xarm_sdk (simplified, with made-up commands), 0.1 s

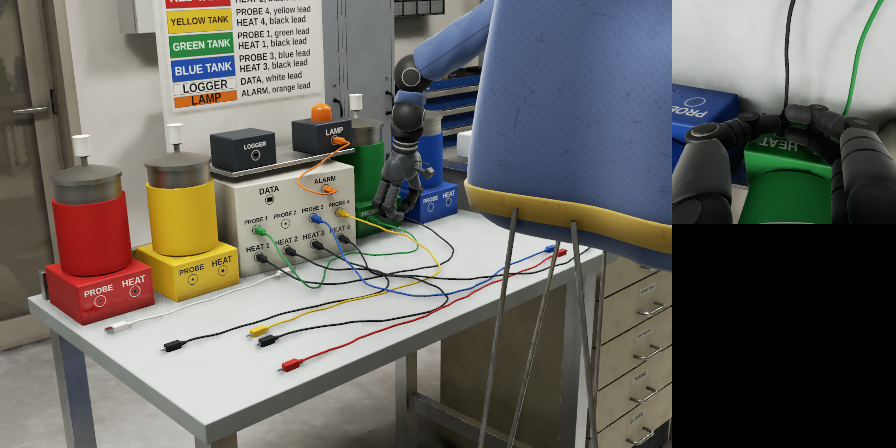R 807 -618 44, 21 -12 -97, 9 99 -10, 4, tips 0 -15 159, 15 10 161, -15 12 162. Base. Camera -270 896 575, 62 -73 -28, -77 -64 -3
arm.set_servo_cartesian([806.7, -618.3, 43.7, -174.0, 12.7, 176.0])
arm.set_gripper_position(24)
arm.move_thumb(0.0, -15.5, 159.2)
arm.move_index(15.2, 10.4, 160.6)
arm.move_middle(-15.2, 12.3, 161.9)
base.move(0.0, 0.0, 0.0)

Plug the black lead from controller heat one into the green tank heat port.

arm.set_servo_cartesian([804.5, -618.2, 43.5, -174.0, 12.7, 176.0])
arm.set_gripper_position(0)
arm.move_thumb(0.0, -12.4, 157.2)
arm.move_index(15.2, 8.3, 159.4)
arm.move_middle(-15.2, 7.4, 159.5)
